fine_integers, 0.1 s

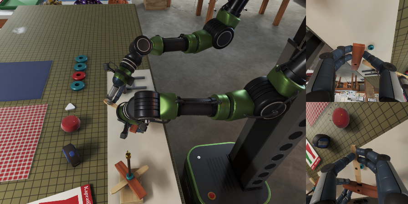R 689 -16 112, 43 13 -89, -39 -86 -32, 2, tips 0 -12 143, 12 6 143, -12 7 143. L 604 95 76, -16 -32 -93, 89 -46 1, 20, tips 0 20 144, 12 -17 146, -12 -18 146. Base. Camera 638 618 712, -13 -71 -70, -99 14 4
68888,-1578,11150,-27586,6857,-5852,169,0,-1238,14337,1151,620,14334,-1152,663,14333,60449,9526,7635,24836,15177,-4550,1986,0,1987,14407,1152,-1670,14600,-1152,-1750,14589,0,0,0

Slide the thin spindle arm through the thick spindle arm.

68638,-1646,11079,-27124,6584,-6031,0,0,1490,12636,1151,-1188,13433,-1151,-1192,13397,60437,9525,7662,24833,15175,-4555,479,0,-58,13580,1151,331,13793,-1152,153,13787,-11,0,1
